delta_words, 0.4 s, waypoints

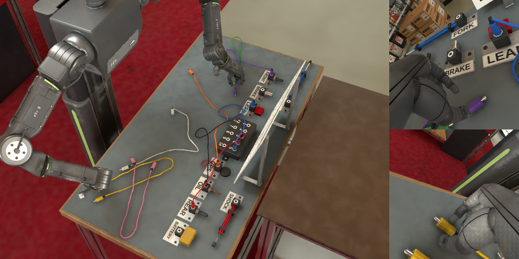R -407 1368 831, 0 100 0, -53 0 85, 11, tips 13 22 104, 13 56 105, 5 37 63, -9 34 55, -18 33 50. L 141 1329 1315, 0 100 1, -100 0 -1, 13, tips 13 -22 105, 13 -57 105, 5 -37 62, -9 -34 55, -17 -33 50. Base. Camera 1381, -2 78 63, 100 3 0

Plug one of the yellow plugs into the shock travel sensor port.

R right 1 down 2 tipaway 0 close 6t500504500i500495500m500500500l500500500 L right 0 open 1t500500500i499500500m500500499r500500500l500500500 B500500500
